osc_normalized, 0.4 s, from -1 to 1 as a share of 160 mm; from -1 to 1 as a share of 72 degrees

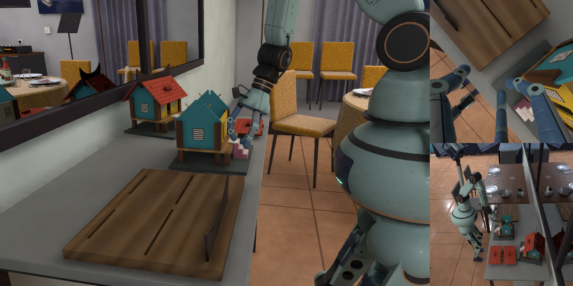R 367 -95 91, 34 26 -90, 37 -92 -12, 50, tips 0 -68 147, 13 8 147, -13 8 146. Base. Camera 281 782 388, 17 -93 -33, -98 -18 0

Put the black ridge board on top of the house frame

[0.023, 0.665, 0.058, -0.069, 0.139, 0.469, 0.30, 0.000, 0.000, 0.000, 0.000, 0.000, 0.000, 0.000, 0.000, 0.000, 0.000, 0.000, 0.000]
